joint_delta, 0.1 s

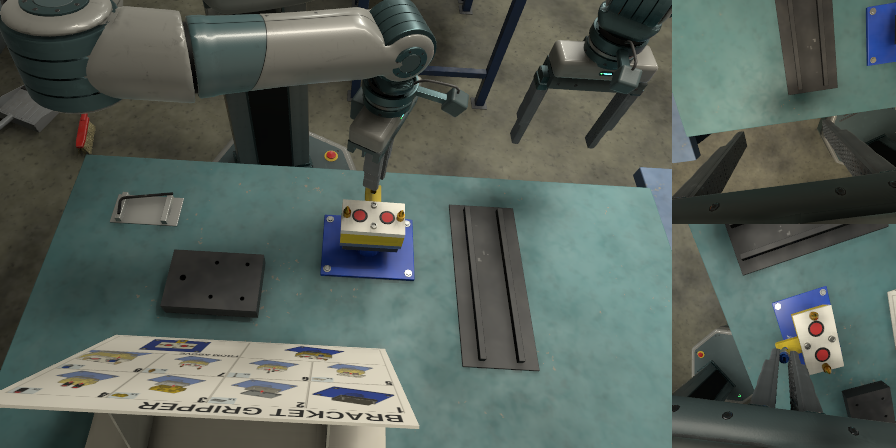R joints 99 8 -96 99 -82 83 -135, 532 69 133, 0 0 -100, 70 -71 0, 14. L joints 94 61 -85 110 -86 97 29, 555 367 165, 0 0 -100, -34 -94 0, 112. Torso joints 708. Base. Camera 946 -146 756, -48 18 -86, 30 95 3

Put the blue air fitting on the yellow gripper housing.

R498501499501498499500486 B500500500
